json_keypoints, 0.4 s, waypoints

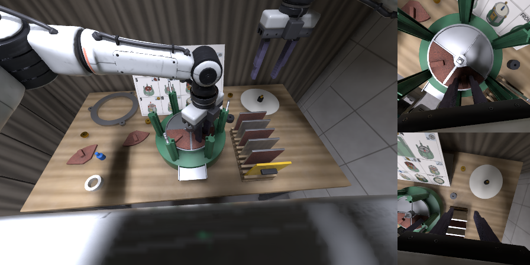R 555 -253 258, 0 0 -100, 2 -100 0, 62. L 405 -31 117, 0 0 -100, 72 -69 0, 33. Base. Head -3 56. Camera 141 -4 527, 56 -3 -83, -5 -100 0
{"right": {"points": [555.0, -253.5, 377.8, 554.3, -212.5, 257.8, 555.8, -294.1, 257.7]}, "left": {"points": [404.8, -30.9, 237.5, 424.1, -49.6, 117.5, 386.0, -12.9, 117.4]}, "base": [0.0, 0.0, 0.000], "head": [-0.052, 0.977]}

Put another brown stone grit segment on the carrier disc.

{"right": {"points": [555.1, -253.5, 377.7, 554.4, -212.5, 257.8, 555.9, -294.1, 257.6]}, "left": {"points": [403.9, -31.1, 246.5, 423.8, -50.0, 126.5, 384.5, -12.3, 126.5]}, "base": [-0.1, 0.0, 0.000], "head": [-0.050, 0.976]}
